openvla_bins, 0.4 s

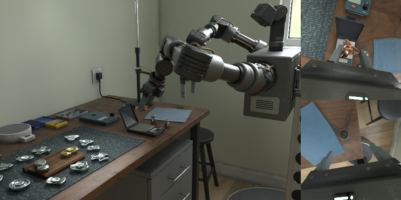R 198 -36 1666, 2 97 26, 52 -23 82, 110. L -25 26 1352, -38 80 47, 52 -24 82, 51. Camera 482, -2 -97 -26

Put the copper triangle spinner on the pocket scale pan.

128 128 128 128 128 128 255 127 174 136 128 128 128 112
